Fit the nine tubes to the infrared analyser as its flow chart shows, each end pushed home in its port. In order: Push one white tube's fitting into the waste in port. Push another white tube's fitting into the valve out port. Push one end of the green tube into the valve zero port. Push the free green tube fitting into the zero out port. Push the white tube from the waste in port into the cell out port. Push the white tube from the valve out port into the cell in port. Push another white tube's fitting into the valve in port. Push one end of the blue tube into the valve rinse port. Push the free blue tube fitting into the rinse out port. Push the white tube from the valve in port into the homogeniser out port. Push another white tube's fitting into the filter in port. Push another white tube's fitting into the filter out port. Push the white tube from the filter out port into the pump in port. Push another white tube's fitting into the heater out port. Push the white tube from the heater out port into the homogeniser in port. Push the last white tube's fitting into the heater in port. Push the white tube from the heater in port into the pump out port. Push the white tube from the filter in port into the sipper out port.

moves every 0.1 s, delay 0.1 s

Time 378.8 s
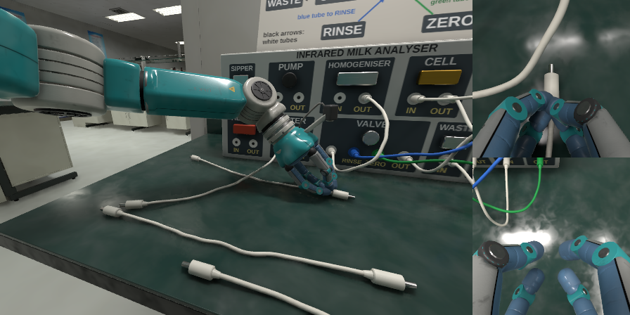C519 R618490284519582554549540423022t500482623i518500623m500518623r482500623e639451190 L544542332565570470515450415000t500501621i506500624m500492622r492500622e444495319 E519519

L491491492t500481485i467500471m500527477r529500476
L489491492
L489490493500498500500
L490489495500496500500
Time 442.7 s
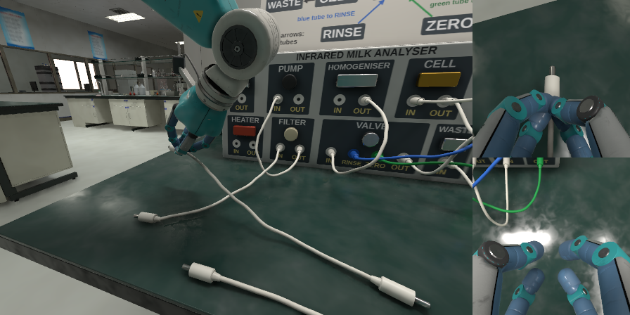C519 R618491285519582554549540423022t500482623i518500623m500518623r482500623e639452190 L475524341446570547508449586000t500503621i505500622m500491623r491500623e444445317 E519519

L508498510501515500500
L509498509501516500500
L509498509500516500500
L509498510500515500500
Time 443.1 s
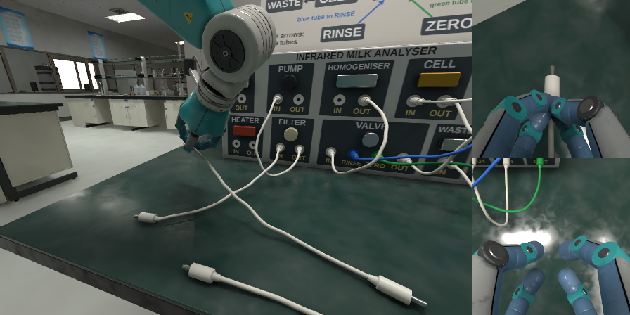C519 R618492285519582554549540423022t500482623i518500623m500518623r482500623e639452190 L480524346460570560531449580000t500503621i505500622m500491623r491500623e443443316 E519519

L509499509501515500500
L509499508501516500500
L509500507501515500500
L510501508501515500500
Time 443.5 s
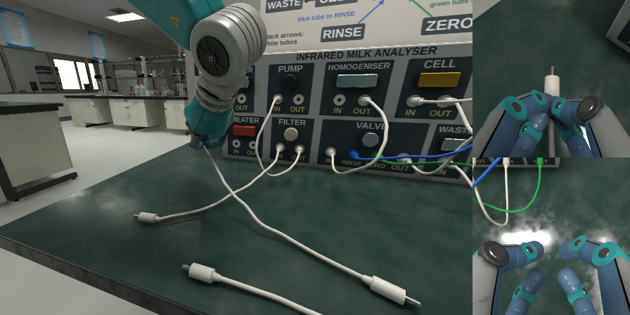C519 R618492285519582554549540423022t500482623i518500623m500518623r482500623e639452190 L485524350474569568548448570000t500503621i505500622m500491623r491500623e441443316 E519519

L511502508501516500500
L512502508501515500500
L513503508501515500500
L513503508501515500500e497501500
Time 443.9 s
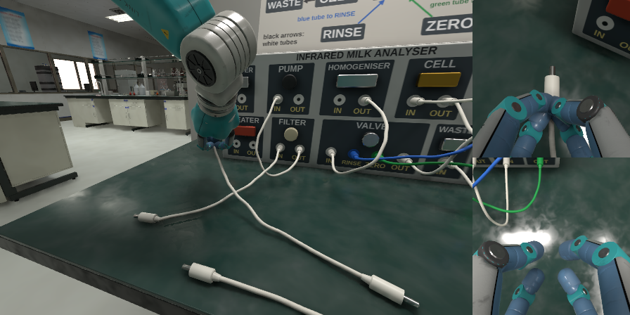C519 R618492285519582554549540423022t500482623i518500623m500518623r482500623e639452190 L490526354489568573562448559000t500503621i505500622m500491623r491500623e439444317 E519519

L513504508501516500500
L515504509501516500500
L517505511501514499500
L519505511501513499500
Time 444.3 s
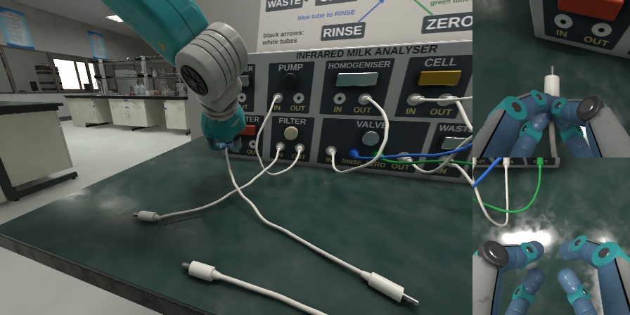C519 R618491285519582554549540423022t500482623i518500623m500518623r482500623e639451190 L498528359508567574575447540000t500503621i505500622m500491623r491500623e438446318 E519519

L521506513502512500500
L523506515502511499500e510509503
L518505516501509499500
L512503516501506500500t500479483i467500469m500533471r533500470
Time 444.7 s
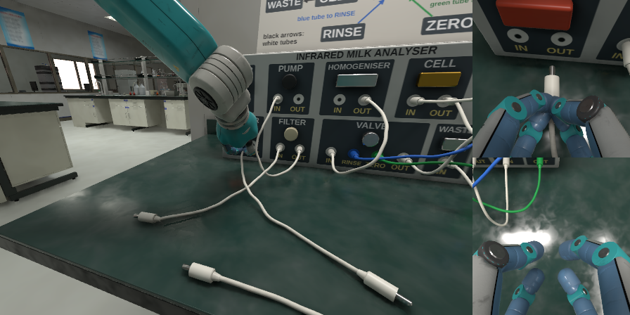C519 R618492285519582554549540423022t500482623i518500623m500518623r482500623e639452190 L506532364519565573580446527000t500503621i505500622m500491623r491500623e440450319 E519519

L506503513t500482486i470500474m500530475r530500475
L504499510
R500498499 L502498506
hold
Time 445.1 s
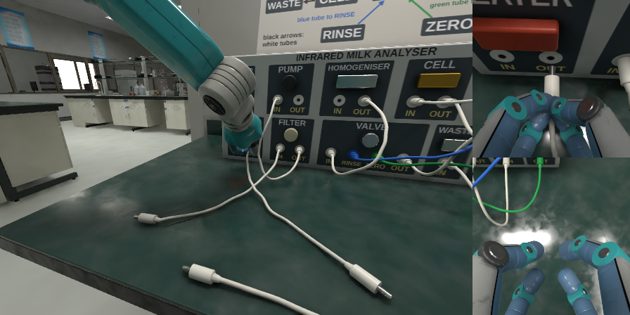C519 R618492285519582554549540423022t500482623i518500623m500518623r482500623e639452190 L509533370522565573581446524000t500503621i505500622m500491623r491500623e442453319 E519519

hold
hold
L499498500500501500500
L499497501498501500500
L499497502497501501500
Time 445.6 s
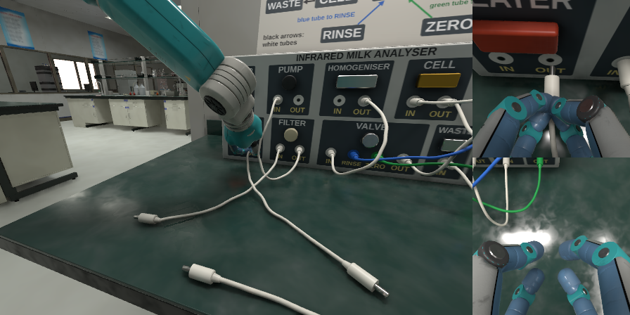C519 R618492285519582554549540423022t500482623i518500623m500518623r482500623e639452190 L509533370522565573581446523000t500503621i505500622m500491623r491500623e442453319 E519519

L499496503497501501500
L499497503497501501500
L500497502
L500497501
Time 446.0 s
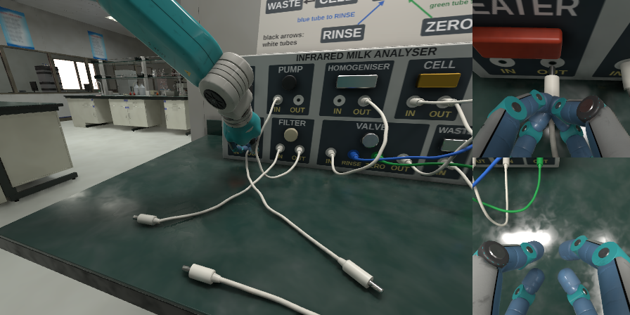C519 R618492285519582554549540423022t500482623i518500623m500518623r482500623e639452190 L509533372522568569582448525000t500503621i505500622m500491623r491500623e442452319 E519519

hold
L500498501
L501498502
hold
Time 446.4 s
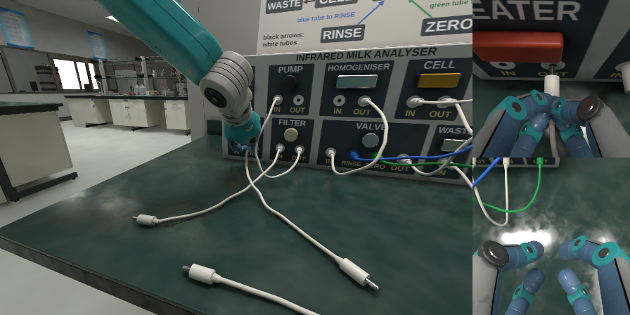C519 R618492285519582554549540423022t500482623i518500623m500518623r482500623e639452190 L509533372522569569582448525000t500503621i505500622m500491623r491500623e442452319 E519519

hold
L500498501
hold
L501498502
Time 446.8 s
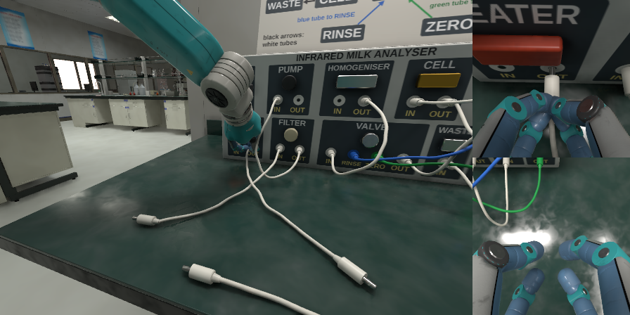C519 R618492285519582554549540423022t500482623i518500623m500518623r482500623e639452190 L509533373522569569582448525000t500503621i505500622m500491623r491500623e442452319 E519519

L501498502
L500498502
L500498502
L500498502
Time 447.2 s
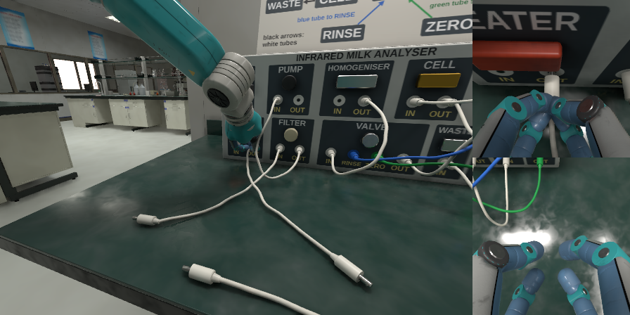C519 R618492285519582554549540423022t500482623i518500623m500518623r482500623e639452190 L510533374523569569582448525000t500503621i505500622m500491623r491500623e442453319 E519519

L500497502
L500498502e504498499
L500498502
L500498502t500480485i469500472m500531473r532500473
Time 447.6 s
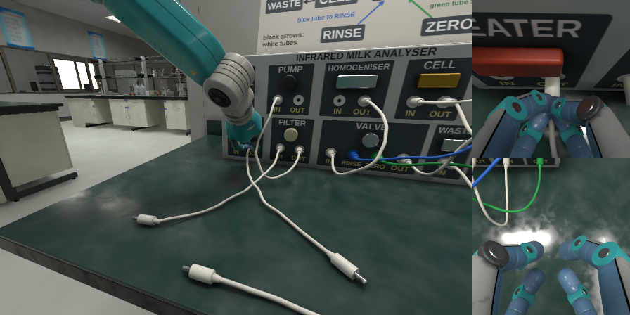C519 R618492285519582554549540423022t500482623i518500623m500518623r482500623e639452190 L510533375523569569582448525000t500503621i505500622m500491623r491500623e443452319 E519519

Lt500478482i466500467m500534469r535500468
Lt500476479i464500462m500537464r537500463
Lt500475477i463500459m500538461r538500460
hold
Lt500477479i465500463m500536464r536500464
L499497500t500489490i479500481m500523481r524500481
L499497499t500507500i502500497m500502496r502500496
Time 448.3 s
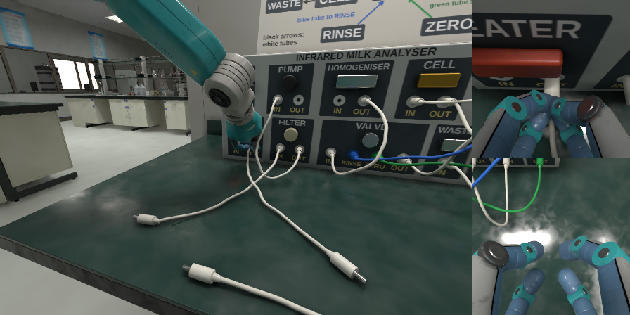C519 R618492285519582554549540423022t500482623i518500623m500518623r482500623e639452190 L510533375523569569582448525000t500502621i505500622m500491623r491500623e444452319 E519519

L498497497t500515502i513500501m500491500r492500500
L497495495t500514503m500490501r490500501
L496493495r491500501
L496491497t500503501m500496501r495500501
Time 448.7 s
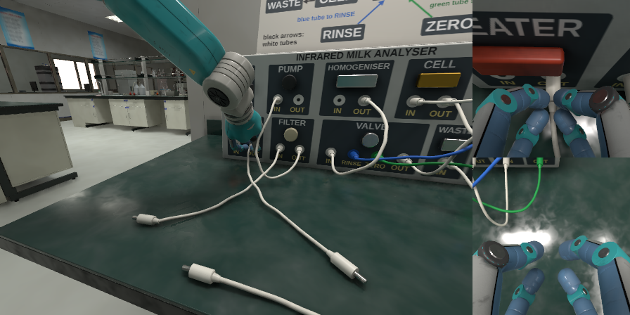C519 R618492285519582554549540423022t500482623i518500623m500518623r482500623e639452190 L510532374522569569582448525016t500515622i513500622m500486622r486500622e443452319 E519519

L494489497r499500500
L494488495
L494488495r501500500
L495490497
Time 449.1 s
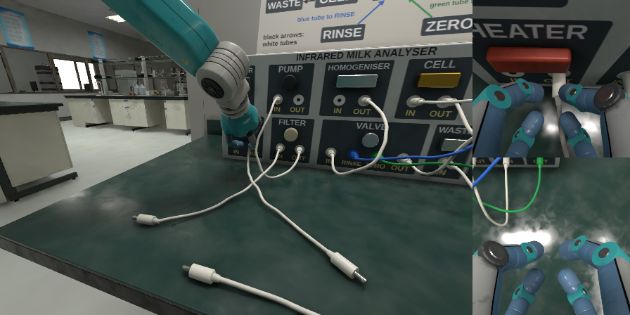C519 R618492285519582554549540423022t500482623i518500623m500518623r482500623e639452190 L507528373523569569582448525023t500518623i518500623m500482623r481500623e439447318 E519519

hold
L499497499
hold
hold
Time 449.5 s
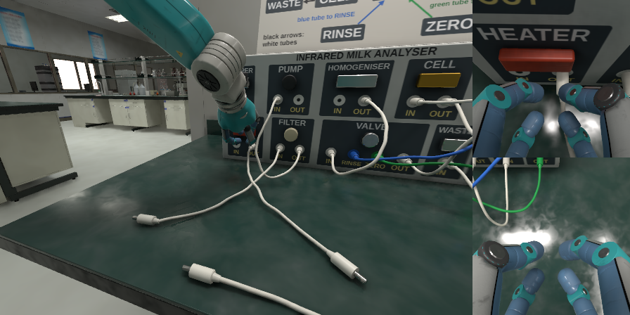C519 R618492285519582554549540423022t500482623i518500623m500518623r482500623e639452190 L506527372522569569582448525023t500518623i518500623m500482623r482500623e438447318 E519519

L493495491500503500500
L485491482501505500500
L478487473501508500500e469485493
L476486466501511500500
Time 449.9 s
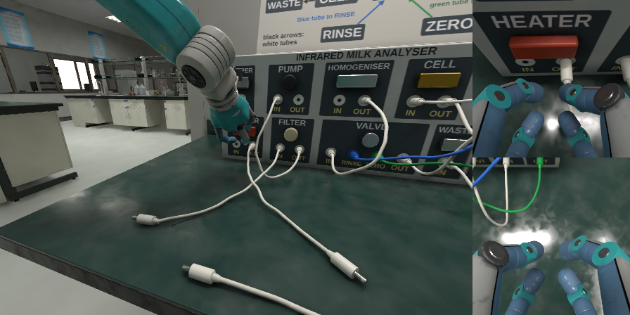C519 R618492285519582554549540423022t500482623i518500623m500518623r482500623e639452190 L502524367526568568583448520023t500518623i518500623m500482623r482500623e433445317 E519519

L481489467501512499500
L488493471501513499500
L493497474500514500500e472504496
L496498477500515501500e473508496
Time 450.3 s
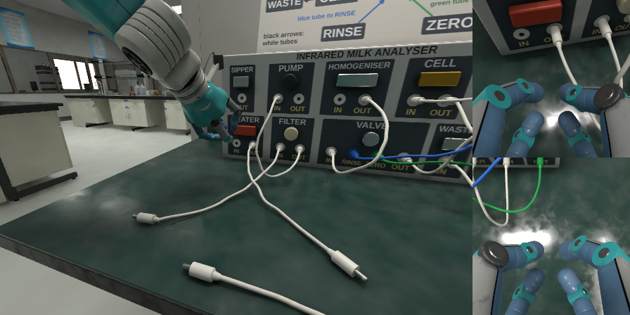C519 R618491285519582554549540423022t500482623i518500623m500518623r482500623e639452190 L495521353539567563585447503023t500518623i518500623m500482623r482500623e418440314 E519519

L497499480500516501500e475509496
L498499482499516501500e477508495
L498497483499516500500
L498498482499516500500e480506494
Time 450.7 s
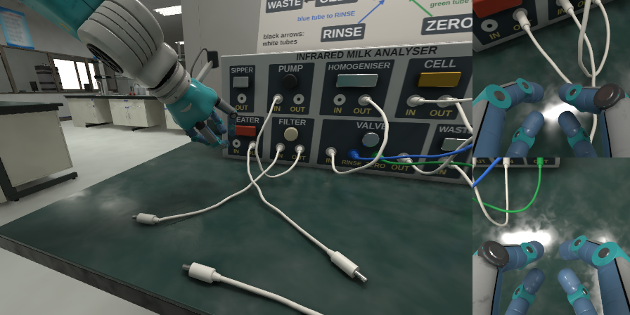C519 R618491285519582554549540423022t500482623i518500623m500518623r482500623e639452190 L494520344554568550583448481023t500518623i518500623m500482623r482500623e405444311 E519519

L499498483500516500500
L499499485500516501500e488500494
L499499485499516501500
L500497486499517501500e495493495
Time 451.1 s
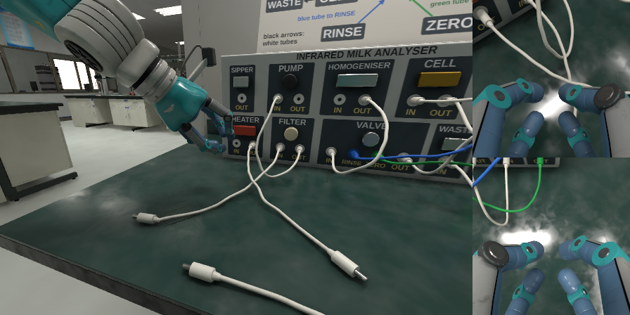C519 R618491285519582554549540423022t500482623i518500623m500518623r482500623e639451190 L494520337562569537578449463023t500518623i518500623m500482623r482500623e400445309 E519519

L500497486499517500500
L500499486499516500500
L502499485500516501500
L504498484500516501500
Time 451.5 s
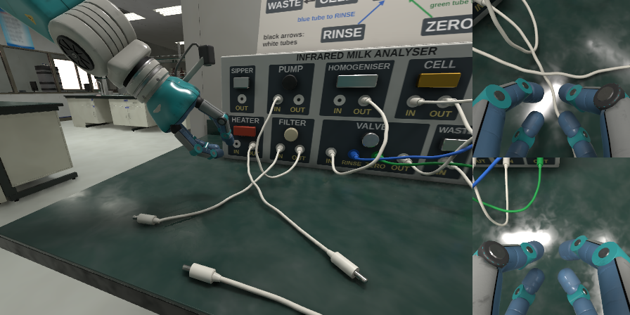C519 R618492285519582554549540423022t500482623i518500623m500518623r482500623e639452190 L494521331569569520567449446023t500518623i518500623m500482623r482500623e400441307 E519519

L506499484500516500500
L508500485500516500500
L511501485500516500500
L513501485500516501500
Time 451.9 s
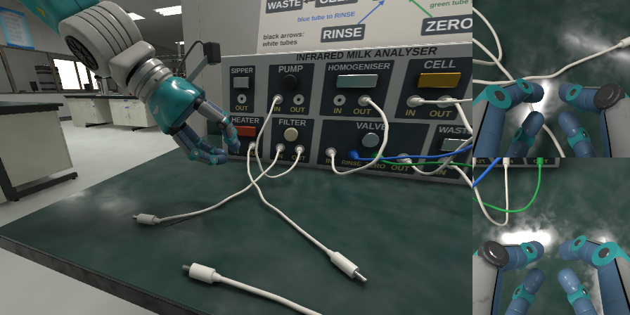C519 R618492285519582554549540423022t500482623i518500623m500518623r482500623e639452190 L497521324572569502551449431023t500518623i518500623m500482623r482500623e410432307 E519519

L514502485500516501500e528494503
L516502486500516500500
L517503486500516500500
L518503487500516500500
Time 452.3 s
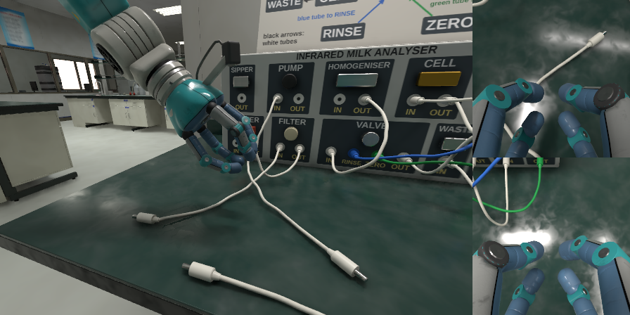C519 R618491285519582554549540423022t500482623i518500623m500518623r482500623e639452190 L504523317570570485533449421023t500518623i518500623m500482623r482500623e422429308 E519519

L518503486500516500500
L517503486500516500500
L517503487500516500500
L517504487501516500500
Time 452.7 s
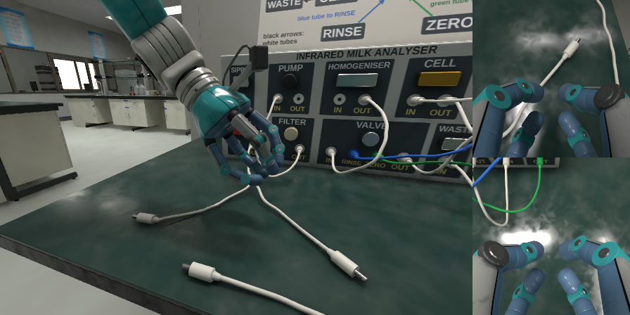C519 R618491285519582554549540423022t500482623i518500623m500518623r482500623e639451190 L512525310563570466510449414023t500518623i518500623m500482623r482500623e439430310 E519519

L516505486501516500500
L516505486500516500500
L516506487500516500500
L516507486500516500500
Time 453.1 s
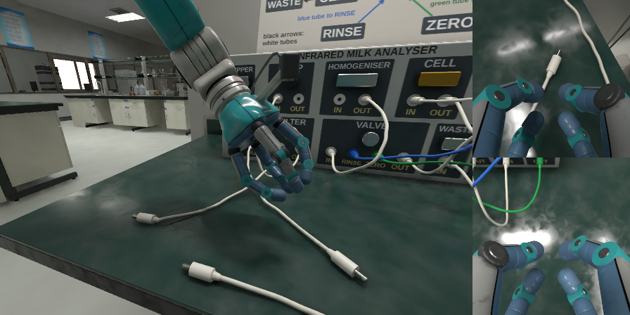C519 R618491285519582554549540423022t500482623i518500623m500518623r482500623e639452190 L518528305554570454492450414023t500518623i518500623m500482623r482500623e448432310 E519519

L517508486500516500500
L517508487500516500500
L516508489500514500500
L514507491500512500500
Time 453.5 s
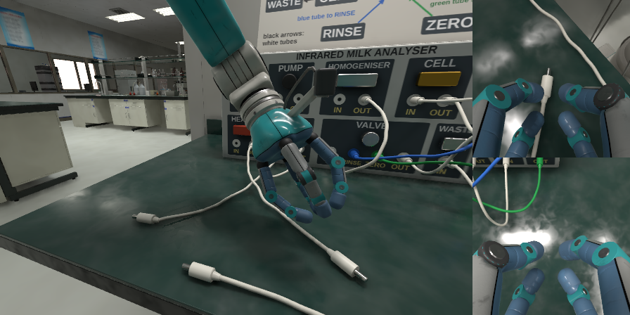C519 R618491285519582554549540423022t500482623i518500623m500518623r482500623e639452190 L526533298539570441469450419023t500518623i518500623m500482623r482500623e463440309 E519519

L511505493500509500500
L507503495500506500500
L503501497
L501499499500501500500
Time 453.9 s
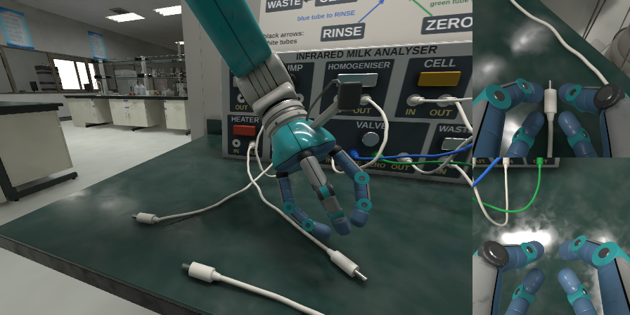C519 R618491285519582554549540423022t500482623i518500623m500518623r482500623e639451190 L530535296533570437461449423023t500518623i518500623m500482623r482500623e468443308 E519519

hold
hold
hold
L499501499
L499503500
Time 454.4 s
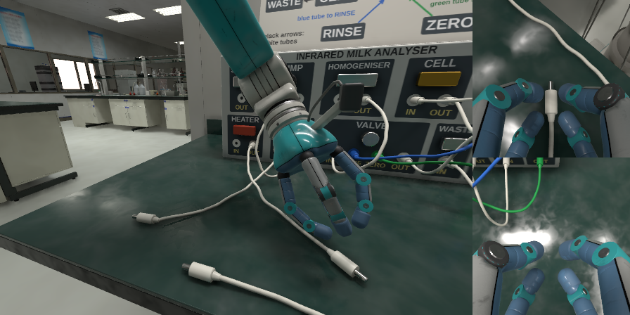C519 R618491285519582554549540423022t500482623i518500623m500518623r482500623e639452190 L530535296533570437461449423023t500518623i518500623m500482623r482500623e468443308 E519519

L500504500
L500504500501499500500
L500504500
L499504500
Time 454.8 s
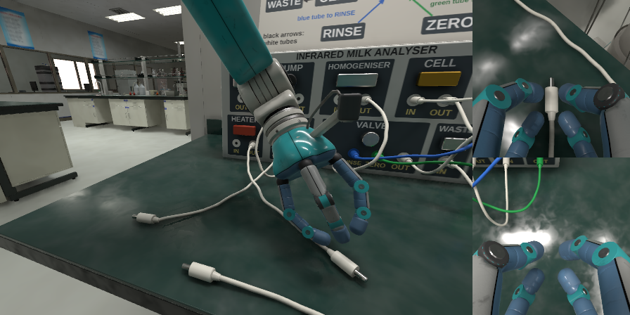C519 R618491285519582554549540423022t500482623i518500623m500518623r482500623e639452190 L530537297533571438462450422023t500518623i518500623m500482623r482500623e469445309 E519519

L500504499
L500504499
L500504499
L500504500
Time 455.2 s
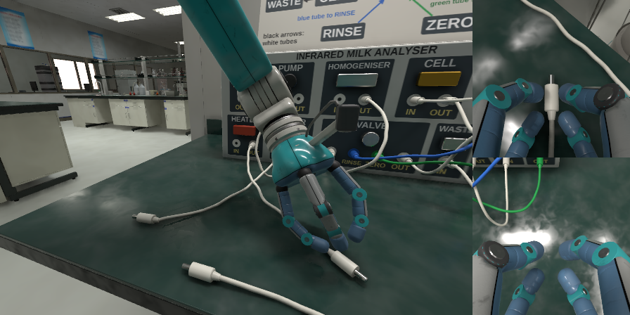C519 R618491285519582554549540423022t500482623i518500623m500518623r482500623e639452190 L530540297533571438462450422023t500518623i518500623m500482623r482500623e469447309 E519519

L500504500
L499504500
L499503499
L500502499
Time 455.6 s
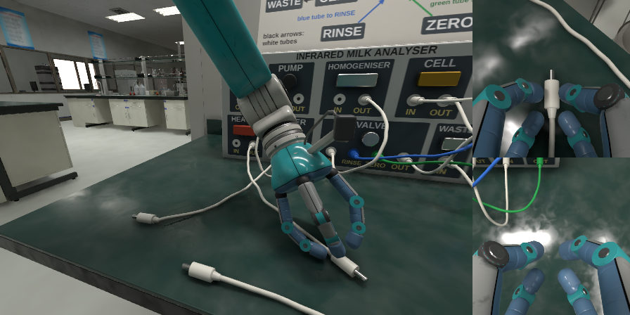C519 R618491285519582554549540423022t500482623i518500623m500518623r482500623e639452190 L530543297533571438462450422023t500518623i518500623m500482623r482500623e470449310 E519519

L500501499
L500502499
L500503499m500500501
L499498499r499500501
